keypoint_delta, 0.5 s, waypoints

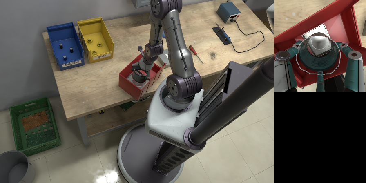R 150 937 680, -8 98 17, 99 10 -7, 80, tips 0 -51 123, 39 22 123, -38 22 123. Camera 1052, 11 86 50, 99 -13 0

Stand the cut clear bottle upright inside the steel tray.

R495487503467496500531502499t500485499i516509500m484509500
